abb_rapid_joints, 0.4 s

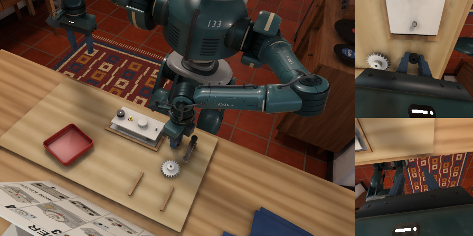R joints 133 83 -107 131 -69 106 44, 293 -327 172, 0 0 -100, 11 -99 0, 50. L joints 104 29 -110 111 97 -74 158, 399 82 28, 0 0 -100, -98 19 0, 25. Torso joints 359. Base. Camera 875 207 737, -62 -17 -77, -39 91 11
T_ROB_R: MoveAbsJ [133.0,83.1,-106.6,130.7,-68.5,106.2,43.7], vmax, fine, tool0;
T_ROB_R: g_MoveTo 50.2;
T_ROB_L: MoveAbsJ [104.3,28.8,-109.7,110.9,97.4,-73.9,158.1], vmax, fine, tool0;
T_ROB_L: g_MoveTo 24.7;
Set_torso [359.4];
Set_base [0.0,0.0,0.0];

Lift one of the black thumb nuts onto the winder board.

T_ROB_L: MoveAbsJ [103.9,28.7,-109.9,110.6,97.0,-73.6,158.0], vmax, fine, tool0;
T_ROB_L: g_MoveTo 0.0;
Set_base [-0.1,0.0,0.0];
